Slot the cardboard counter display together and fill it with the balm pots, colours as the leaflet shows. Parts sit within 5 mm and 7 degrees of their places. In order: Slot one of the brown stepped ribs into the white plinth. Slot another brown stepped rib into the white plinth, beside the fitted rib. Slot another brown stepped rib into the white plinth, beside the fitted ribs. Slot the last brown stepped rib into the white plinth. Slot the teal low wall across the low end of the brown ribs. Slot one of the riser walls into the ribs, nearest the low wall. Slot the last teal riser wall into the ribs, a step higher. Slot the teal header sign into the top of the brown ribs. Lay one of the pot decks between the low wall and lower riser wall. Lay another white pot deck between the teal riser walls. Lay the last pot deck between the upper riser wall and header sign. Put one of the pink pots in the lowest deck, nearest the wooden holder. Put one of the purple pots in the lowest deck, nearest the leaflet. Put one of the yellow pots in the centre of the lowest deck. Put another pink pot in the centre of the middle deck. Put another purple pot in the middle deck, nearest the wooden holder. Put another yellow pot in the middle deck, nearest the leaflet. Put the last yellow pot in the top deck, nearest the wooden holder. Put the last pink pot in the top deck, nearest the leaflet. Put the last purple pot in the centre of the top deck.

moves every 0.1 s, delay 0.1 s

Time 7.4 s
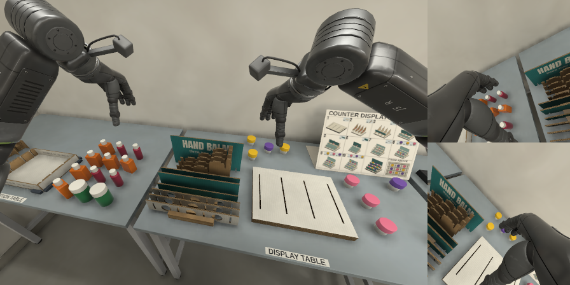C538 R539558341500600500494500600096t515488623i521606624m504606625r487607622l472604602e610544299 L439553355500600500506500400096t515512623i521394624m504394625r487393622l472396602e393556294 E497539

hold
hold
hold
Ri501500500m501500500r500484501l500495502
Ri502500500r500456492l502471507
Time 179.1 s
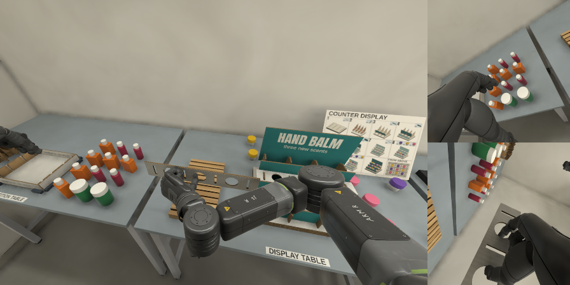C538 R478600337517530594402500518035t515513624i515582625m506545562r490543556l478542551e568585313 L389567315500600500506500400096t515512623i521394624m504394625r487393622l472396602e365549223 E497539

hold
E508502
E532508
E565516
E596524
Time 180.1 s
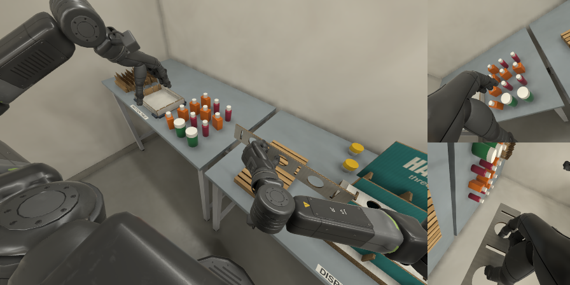C547 R547596331570530565432500573035t515513624i515582625m506545562r490543556l478542551e604582259 L462564367501600500445500416096t515512623i521394624m504394625r487393622l472396602e388546308 E533548

hold
hold
hold
hold
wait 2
B502496496
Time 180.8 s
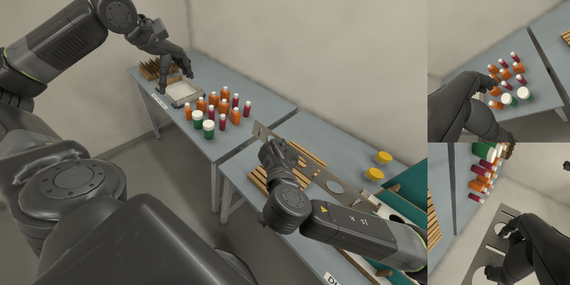C549 R555596327575530559438500579035t515513624i515582625m506545562r490543556l478542551e606581251 L473564370501600500438500421096t515512623i521394624m504394625r487393622l472396602e394546317 E538549

Rt499513499 B505488487
B509477475
B513466463
B516456454
B519448446
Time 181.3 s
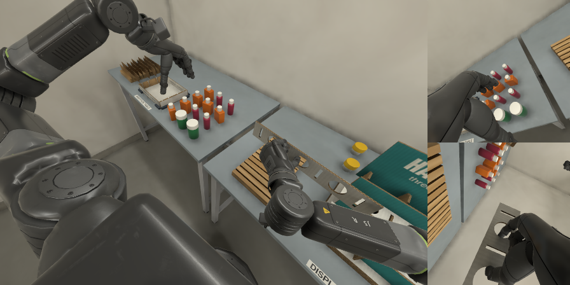C549 R556596327575529559439500579035t514513624i515582625m506545562r490543556l478542551e606581252 L475564369501600500439501421096t515512623i521394624m504394625r487393622l472396602e393546316 E538549

B521444441
B521441437
Rt502514499 B521440435
B520442437
B520444440
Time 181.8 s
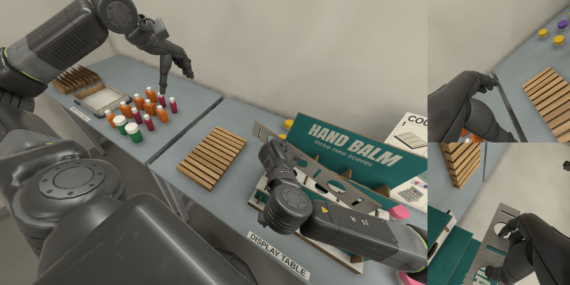C549 R555596327575530559438500579035t514513625i515582625m506545562r490543556l478542551e602581254 L474564369500600500438500421096t515512623i521394624m504394625r487393622l472396602e388546315 E538549

B518450447
B516458455
B512468465
R496498500500500499500 B509477475
B504489487
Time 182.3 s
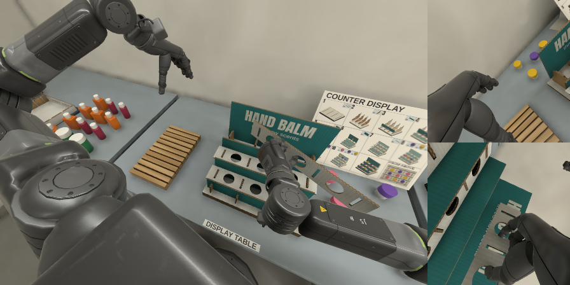C549 R554596327575530559438499579035t515513625i515582625m506545562r490543556l478542551e602582253 L473564370500600500438500421096t515512623i521394624m504394625r487393622l472396602e390545316 E538549

hold
hold
hold
hold
hold
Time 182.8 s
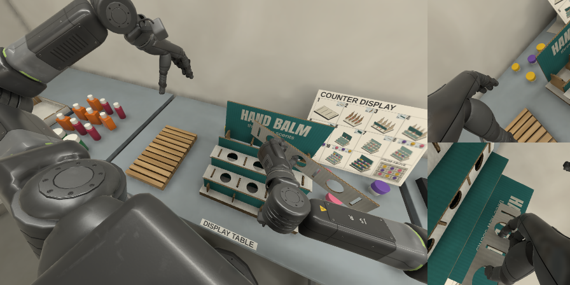C549 R555596328575529559438500579035t515513625i515582625m506545562r490543556l478542551e607581251 L473564370501600500439500421096t515512623i521394624m504394625r487393622l472396602e395545317 E538549

hold
hold
hold
R499498500
R498493500499497502500
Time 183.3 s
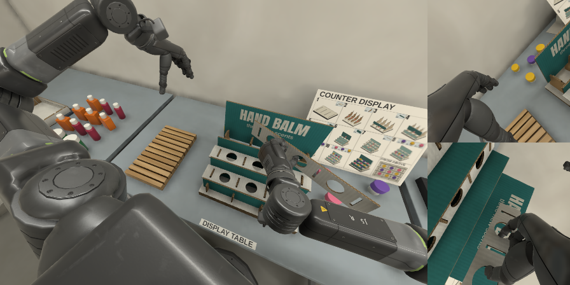C549 R555596328575529559438500579035t515513625i515582625m506545562r490543556l478542551e606581251 L473564370501600500438500421096t515512623i521394624m504394625r487393622l472396602e394545317 E538549

R495487501497494504500
R489483505494490507500
R482482510492488509500
R478484516489487510500
R475488520487486511500
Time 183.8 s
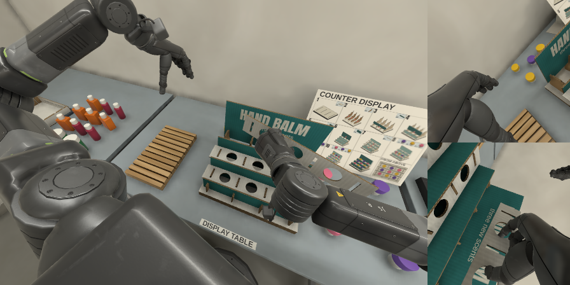C549 R548590331563542566428500569035t515513625i515582625m506545562r490543556l478542551e607577252 L473564370501600500438500421096t515512623i521394624m504394625r487393622l472396602e394546317 E538549

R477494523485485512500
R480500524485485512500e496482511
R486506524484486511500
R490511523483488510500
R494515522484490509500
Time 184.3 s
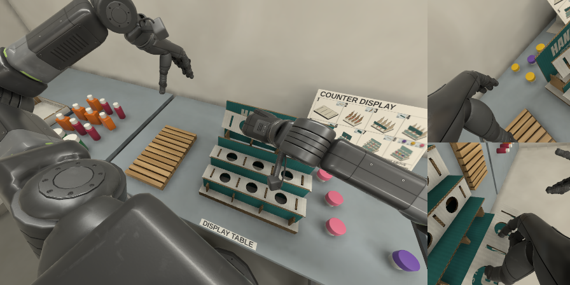C549 R537591343536569562413501549035t515513625i515582625m506545562r490543556l478542551e605567258 L473564370501600500439500421096t515512623i521394624m504394625r487393622l472396602e394546317 E538549

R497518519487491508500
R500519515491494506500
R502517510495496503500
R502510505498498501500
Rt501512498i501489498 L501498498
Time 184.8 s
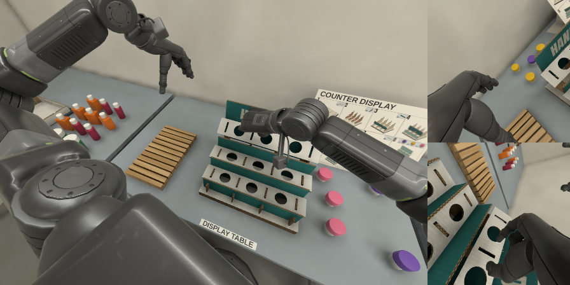C549 R535600351522582552408500539020t515523624i516571625m506545562r490543556l478542551e601567262 L473564370501600500439500421096t515512623i521394624m504394625r487393622l472396602e394546317 E538549

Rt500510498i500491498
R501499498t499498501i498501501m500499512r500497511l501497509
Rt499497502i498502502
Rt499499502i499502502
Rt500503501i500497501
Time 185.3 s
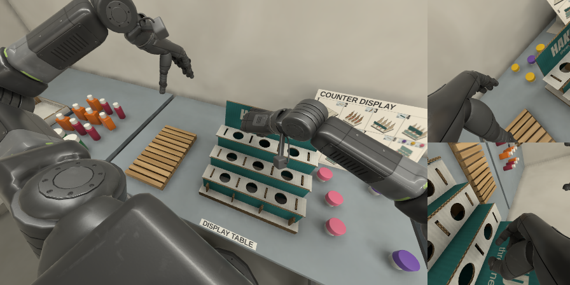C549 R536600351522582552408500538012t515528624i515567625m507543573r490540565l479539559e601567262 L474564370501600500438500421096t515512623i521394624m504394625r487393622l472396602e394546317 E538549

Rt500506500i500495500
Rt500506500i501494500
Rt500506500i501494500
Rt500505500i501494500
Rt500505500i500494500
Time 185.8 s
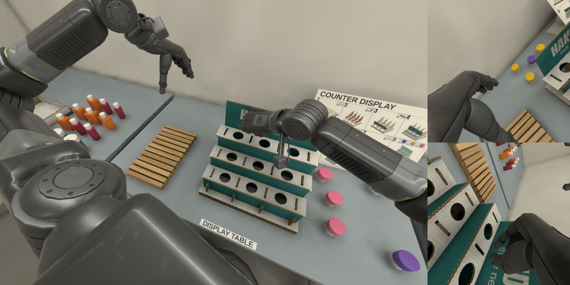C549 R536600351522582552408500538002t515535625i516560626m506544574r490540566l479539560e601567262 L474564370501600500438500421096t515512623i521394624m504394625r487393622l472396602e394546317 E538549

Rt500505500i500494500
Rt500496500i500503500
R500502499499500501500t500489499i499510499
R500505498498500501500t500484499i499516499
R500507498497501501500t500482500i499518500
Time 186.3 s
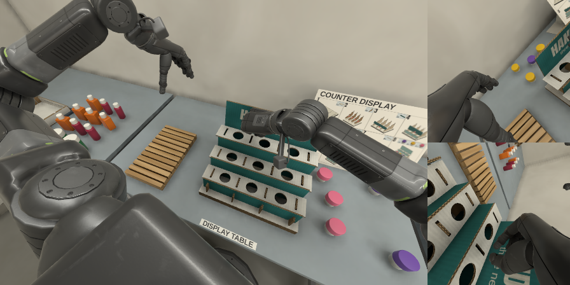C549 R536601351521583551408500539005t515533624i516561625m506544574r490540566l479539560e601567262 L474564370501600500438500421096t515512623i521394624m504394625r487393622l472396602e394546317 E538549

R499508498496501501500t500482500i500518500
R499509498496501502500t500485500i500515500
R500508498497501502500
R500506498497501501500
R500504498t500499500i500499500
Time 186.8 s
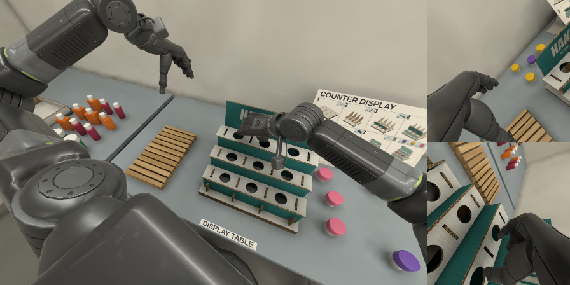C549 R535606351520586546408500540038t515511624i515584625m506544574r490540566l479539560e600569262 L474564370501600500438500421096t515512623i521394624m504394625r487393622l472396602e394546317 E538549

R500502499t500495500i500504500
Rt500492500i500508500
hold
hold
hold
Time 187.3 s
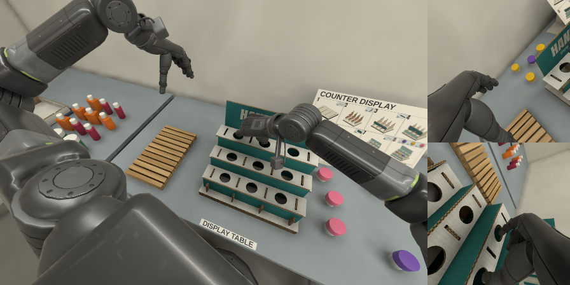C549 R535607351520587545409501540051t515502624i515592625m506544574r490540566l479539560e599570263 L474564370501600500438500421096t515512623i521394624m504394625r487393622l472396602e394546317 E538549

R501500499
R502502500
R502505502
R502507503
R502507503
R502506502500500501500
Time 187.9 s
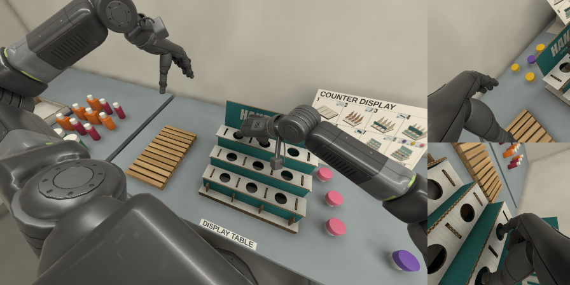C549 R536609352520587545409501540051t515502624i515592625m506544574r490540566l479539560e599571263 L474564370501600500438500421096t515512623i521394624m504394625r487393622l472396602e394546317 E538549

R501504501
R501502500
hold
hold
Rt500504500i500497500
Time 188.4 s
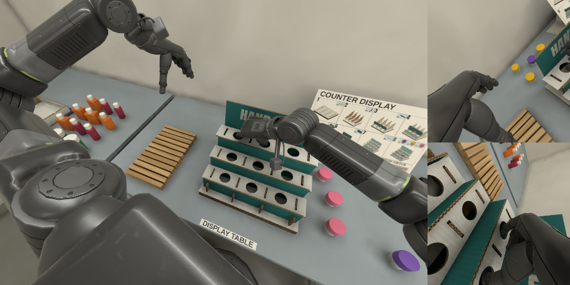C549 R536611353520587545409500540051t515502624i515592625m506544574r490540566l479539560e598572263 L474564370501600500438500421096t515512623i521394624m504394625r487393622l472396602e394546317 E538549

Rt500506500i500495500
Rt500506500i500495500
Rt500505500i500495500
Rt500505500i500495500
Rt500505500i500495500
Rt500504500i500495500
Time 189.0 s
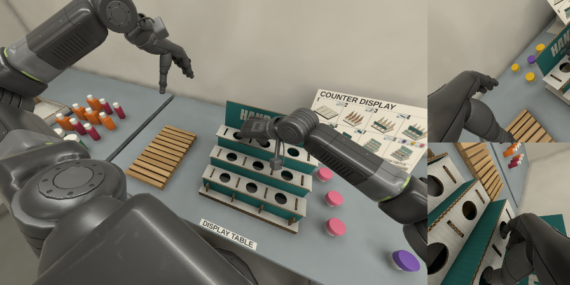C549 R536611353520587545409500540041t515509624i515585625m506544574r490540566l479539560e598572263 L474564370501600500438500421096t515512623i521394624m504394625r487393622l472396602e394546317 E538549

Rt500499500i500499500
Rt500504500i500495500m500499499r500500499
Rt501510499i501490499m500500497r500500497l500500498
R500498499t501514499i501487499m500500497l501500497
Rm500500497r500500497
R500496499t501514499i501486499m500500497r500500497l501501497
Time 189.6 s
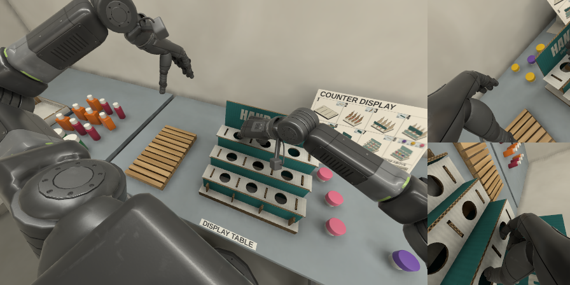C549 R536611353520587545409500540035t515512624i515581625m506544571r490540564l479539557e598572263 L474564370501600500438500421096t515512623i521394624m504394625r487393622l472396602e394546317 E538549

R500495498m500500497r500500497
R500493498m500500497r500500497l500500498
R500493498m500500497r500500497l500500498
R500493498
Rm500500497r500501497l500501498
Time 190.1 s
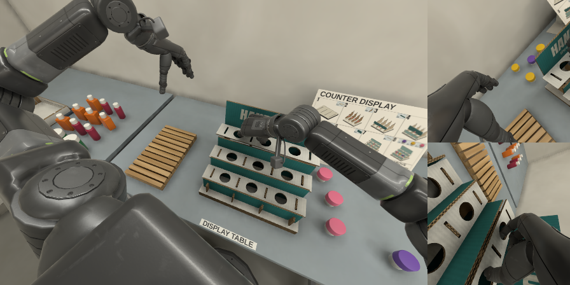C549 R536609353520587545409500540035t515512624i515581626m506544567r491540559l479540554e598571263 L474564370501600500438500421096t515512623i521394624m504394625r487393622l472396602e394546317 E538549

R501498499
R501499499
Rm500501498r499501499l500501499
hold
hold
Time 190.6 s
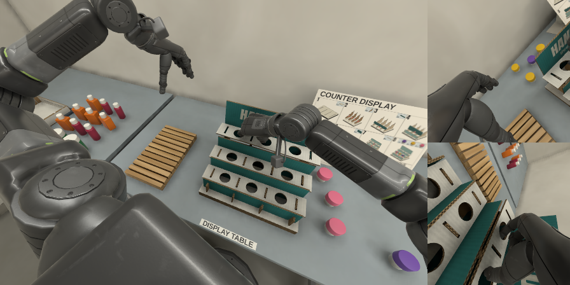C549 R536608353520587545409500540036t515512624i515581626m506545563r490542557l478541551e598571263 L474564370501600500438500421096t515512623i521394624m504394625r487393622l472396602e394546317 E538549

Rr500502499
R501499499501499499500
R502500499502499499500
R502501499502499499500
R501503499
R501505499
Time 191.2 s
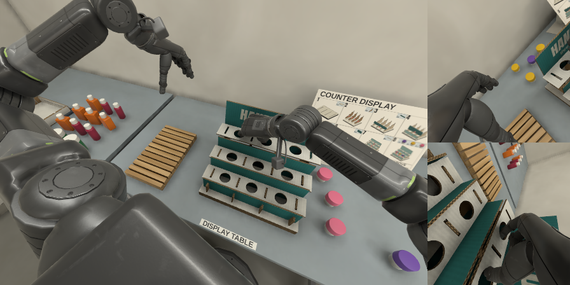C549 R536609353520586547408500539036t515512624i515581626m506545563r490543556l478542551e599571262 L474564370501600500438500421096t515512623i521394624m504394625r487393622l472396602e394546317 E538549

R501506499
R500505499
R500504499
R500504499
R501505499
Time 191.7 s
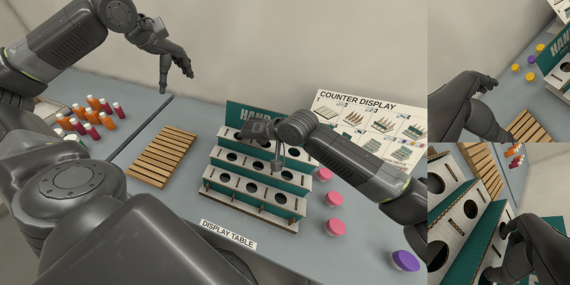C549 R537612353520586546408500539036t515512624i515581626m506545563r490543556l478542551e598573262 L474564370501600500438500421096t515512623i521394624m504394625r487393622l472396602e394546317 E538549

R500504498
hold
hold
R501499499
hold
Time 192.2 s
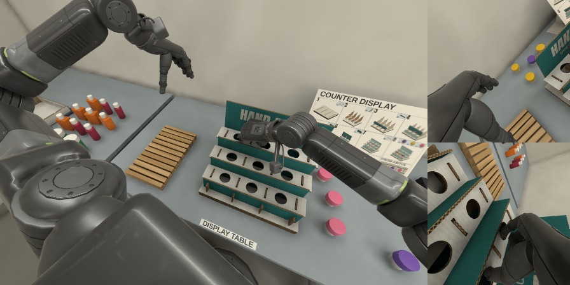C549 R536613353520586547408500539036t515512624i515581626m506545563r490543556l478542551e598574262 L474564370501600500438500421096t515512623i521394624m504394625r487393622l472396602e394546317 E538549

hold
Rt500510499i501491499
Rt500503500i500497500
Rt500499500i500501500
Rt500498500i500501500
Rt500498500i500502500
Rt500498500i500502500
Rt500495500i500506500m500499502r500499502l500499502
Rt500494500i500506500m500499506r500498503
Rr500498507l500498505
Rt500498500m500500506r500500504l500499503
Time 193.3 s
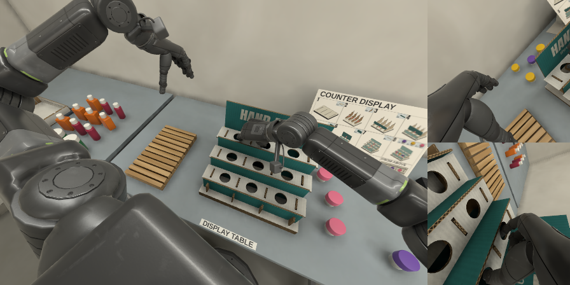C549 R537613353520586547408500539045t515506624i515588626m506544565r490542558l478541553e598574262 L474564370501600500439500421096t515512623i521394624m504394625r487393622l472396602e394546317 E538549

R500498498m500500506r500499503
R499494496r500500502l501500502
R498489493
R497484491m500500501r500500502
R497481490r500500502l500500502
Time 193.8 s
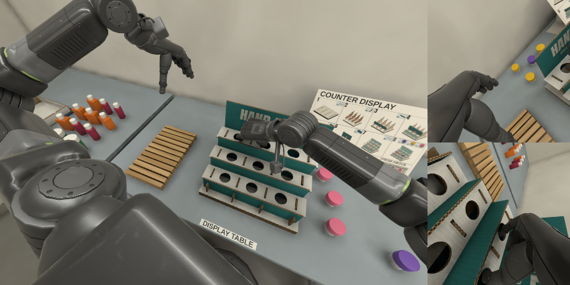C549 R536612352520586547408500539048t515504624i515589626m506544573r490541563l479539557e599573262 L474564370501600500438500421096t515512623i521394624m504394625r487393622l472396602e394546317 E538549

R498482493
R499486496r500499501
R500492498r500499501
hold
hold
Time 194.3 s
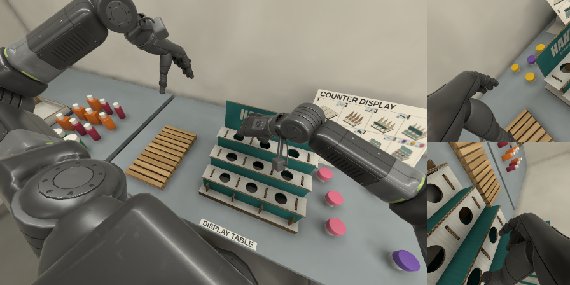C549 R535605349520586547408500539048t515504624i515589626m506544574r490540566l478539559e600570262 L474564370501600500438500421096t515512623i521394624m504394625r487393622l472396602e394546317 E538549

hold
Rt500499500i500501500m500500502
Rt500496500i502506500m499501514
Rt500490500i505511500m498512534
Rt500487499i506513499m499542546
Rt500489499i506509499m501555534
Ri504505499m502544514
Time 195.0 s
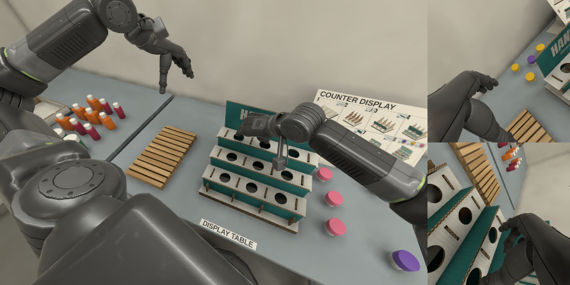C549 R535604349520586547408500539070t515494624i520601625m504557611r490540566l478539559e600570262 L474564370501600500438500421096t515512623i521394624m504394625r487393622l472396602e394546317 E538549

Rm501525501
Rm500511500
hold
hold
hold
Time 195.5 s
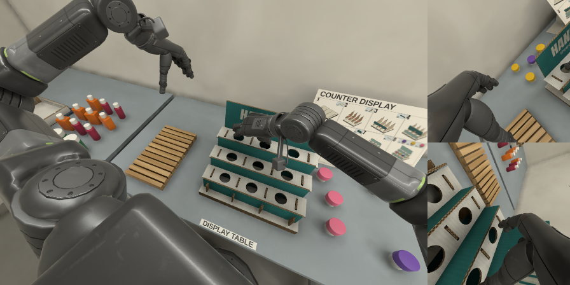C549 R535604349520586547408500539096t515488623i524606624m506606625r490540566l478539559e600570262 L474564370501600500438500421096t515512623i521394624m504394625r487393622l472396602e394546317 E538549

hold
R511492489t500506502i500496502m500498500
R522486478t500513502i500490501m500493500e522490483
R534485467t500516501i500489501m500488500
R541489460i500490500m500488500
R546494456499500499500t500502500i500491500m500488500
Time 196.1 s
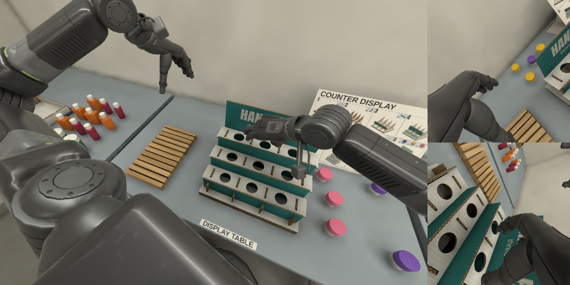C549 R545600340520586547408500539078t515503625i523595626m506597625r490540566l478539559e608567255 L474564369501600500438500421096t515512623i521394624m504394625r487393622l472396602e395546317 E538549

R547499454498501497500t500502500i500496500m500495500
R546503453494502493500i500497500m500496500
R547507454490503490500t500505500i500501500m501500500
R548511455488501497500t500508500i500499500m500497500r500501498l501500499
R549515456487500507500t500499500i500501500m500499500r500501500l500500501
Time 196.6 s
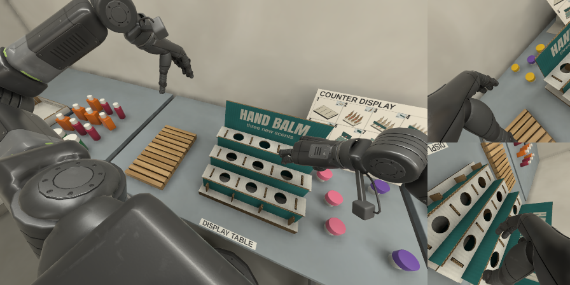C549 R568601317530587539410512541066t515507625i523589626m506588625r490540566l478539559e623565233 L473563370501600500438500421096t515512623i521394624m504394625r487393622l472396602e394546317 E538549

R549520456489498514500t500503500i500497500m500496500r500500499l501500500e513507443
R547525458492498515500t500496500i500499500m500501500r500500501l500500501e508510444
R544532461496499511500m500501500e503512448
R539538464r500500501e500511453
R532540470e498509463
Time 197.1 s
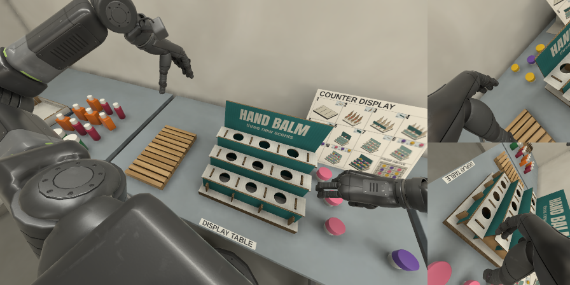C549 R590614296511596527407500538066t515507625i523587626m506587625r490541566l479539560e628568205 L473564370501600500438500421096t515512623i521394624m504394625r487393622l472396602e394546317 E538549

R525541476e497508472
R516537484
R509531491
R504518496
hold
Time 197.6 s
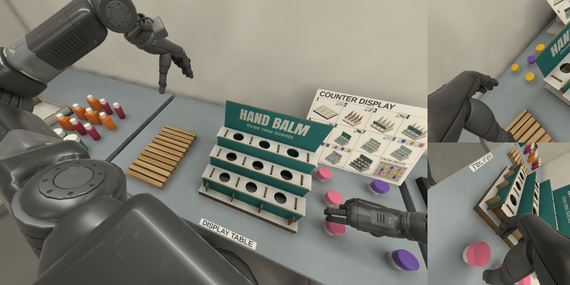C549 R599632287511596527407500538066t515506625i523587626m506587625r490541566l479539560e627573193 L473563370501600500438500421096t515512623i521394624m504394625r487393622l472396602e394546317 E538549

R501500500
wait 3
R502506501
R503514501
R502517500
R500516499t500501500i500499500m500497500
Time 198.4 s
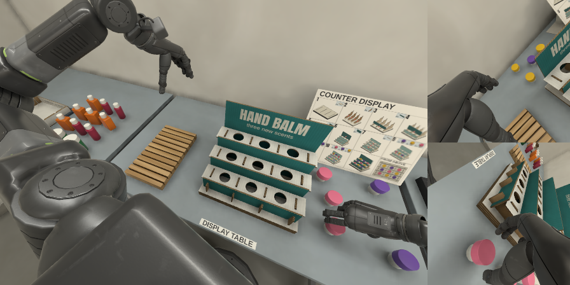C549 R600635288511596527408500538066t515506625i523587626m506587625r490541566l479539560e627575193 L473564370501600500438500421096t515512623i521394624m504394625r487393622l472396602e394546317 E538549

R500514500501500499500t500503500i500497500m500496500
R500511499
R501506499500500500500t500503500i500497500
R501502499t500503500i500499500m500498500r500500499l500500499
Rt500500499i500499500m500499500r500499500l500499500
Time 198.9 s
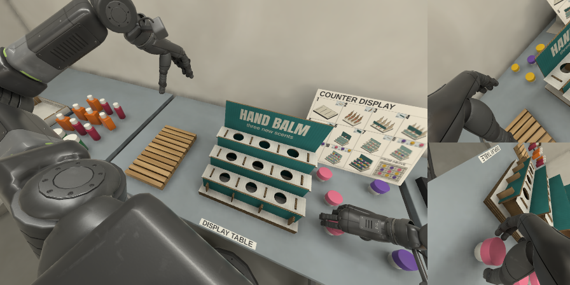C549 R600642288512595528407500538060t515509625i523584626m506584625r490541566l479539560e626577194 L473564370501600500438500421096t515512623i521394624m504394625r487393622l472396602e394546317 E538549

Rt500502500m500498500
Rt500507499i500496499m500496499r500500498l500500499
Rt500505500i500496500m500495500r500501500l501500500
Rt500508500i500492500m500491500
Rt500509500i500489500m500490500r500500501l500500501
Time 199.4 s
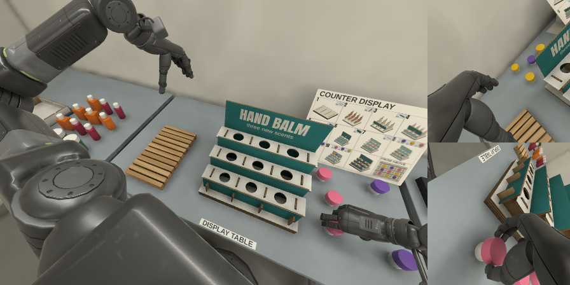C549 R600642287511596527407500538049t515515624i523580625m506578625r490540565l479539559e626578194 L473564370501600500438500421096t515512623i521394624m504394625r487393622l472396602e394546317 E538549

Rt500504500i500498500m500499500l500501500
Rt501509499i500499500m500499499r500500497l500500498
Rt501514498i500498499m500497498l501500497
R500499500t501512498m500495498r500500497l501500497
R500494500t500513498i499492499m500491498r500500497l501501497
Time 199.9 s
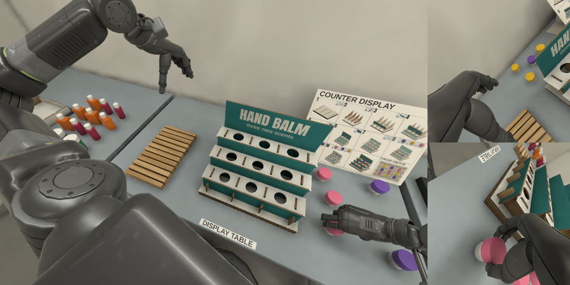C549 R600642287511596527407500538043t515519624i524577625m506577625r490540563l479539557e626577194 L473564370501600500438500421096t515512623i521394624m504394625r487393622l472396602e394546317 E538549

R500488500t500512498
R501482500r500500497l500500498
R501479499r500500497l500500498
R500478499
R500481500t500513498m500493499r499501497l500501498
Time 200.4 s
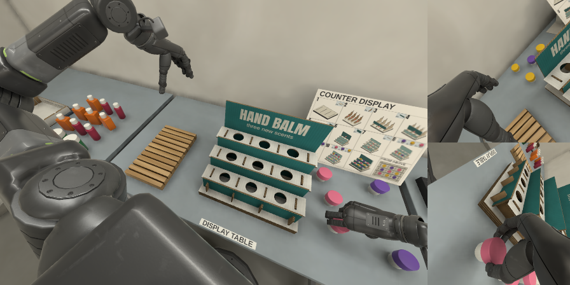C549 R600636288512595527407500538043t515518624i524576625m506576625r491540559l479540554e626575193 L473564370501600500438500421096t515512623i521394624m504394625r487393622l472396602e394546317 E538549

R500487500
hold
Ri499494499m500493498r500501499l500501499
hold
hold
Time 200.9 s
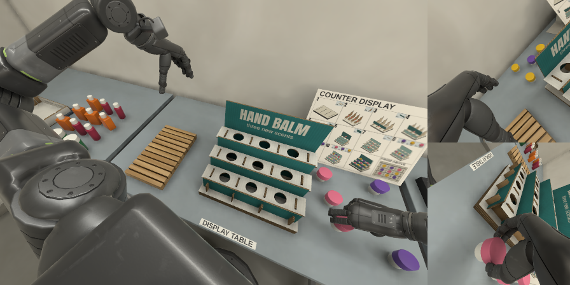C549 R600631288511596527407500538043t515518624i523576625m506576626r490541557l478541552e627573193 L473564370501600500438500421096t515512623i521394624m504394625r487393622l472396602e394546317 E538549

R493485501501500503500r500502499
R484471503502499506500e502492500
R471462506503499507500e503490505
R459462510502499506500
R449465514501500504500
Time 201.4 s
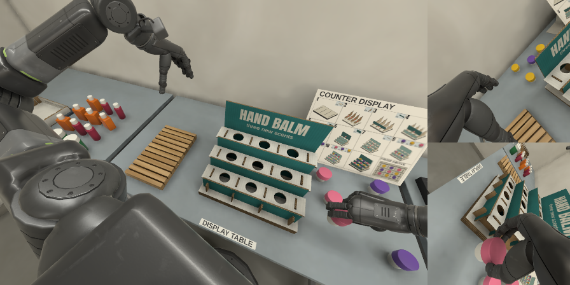C549 R591620290504595530407492537043t515518624i523576625m506576625r490543556l478542551e627571193 L473564370500600500438500421096t515512623i521394624m504394625r487393622l472396602e394545317 E538549

R444470518501500503500
R439477521
R438483524500500500500e496498554
R438488525500501498500
R437493526499501498500
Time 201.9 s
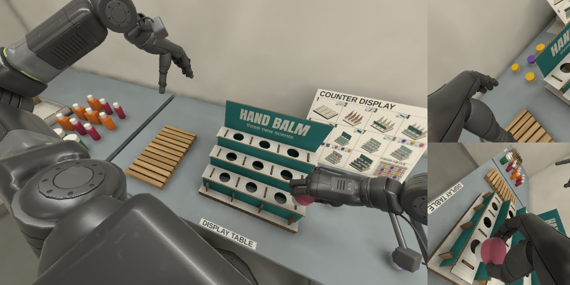C549 R562608300502595530408490537043t515518624i523576625m506576625r490543556l478542551e628570212 L473563370500600500439500421096t515512623i521394624m504394625r487393622l472396602e394545317 E538549

R437499526499501497500
R437503528499501497500
R439508528499501496500
R441511528499501496500
R447514526500501496500
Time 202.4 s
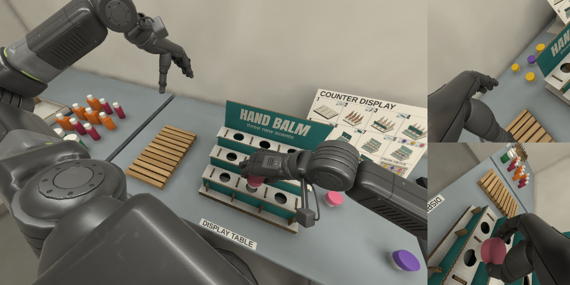C549 R530609314508596528408497538043t515518624i523576625m506576625r490543556l478542551e615571245 L473563370500600500439500421096t515512623i521394624m504394625r487393622l472396602e394546317 E538549

R455517524
R467518519500500499500
R478518515
R489512508
hold
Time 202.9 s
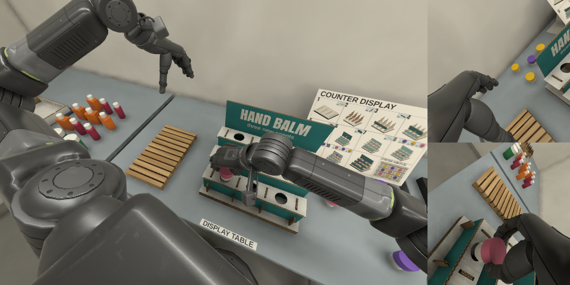C549 R512618325512596527408500539043t515518624i523576625m506576625r490543556l478542551e597575263 L474563369501600500439500421096t515512623i521394624m504394625r487393622l472396602e395546317 E538549

hold
hold
hold
R502505501501500500500
R503511503
